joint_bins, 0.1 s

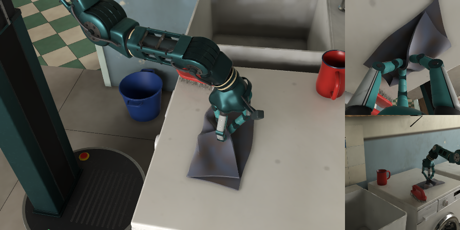R joints 20 36 60 24 -66 139, 603 -151 60, -4 -1 -100, -95 -30 4, 14, tips 0 -8 152, 24 14 153, -9 5 150. Torso joints 771. Camera 672 -850 807, -20 68 -70, 97 22 -7

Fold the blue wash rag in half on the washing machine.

128 132 113 134 140 121 0 128 128 128 128 128 128 128 128 128 128
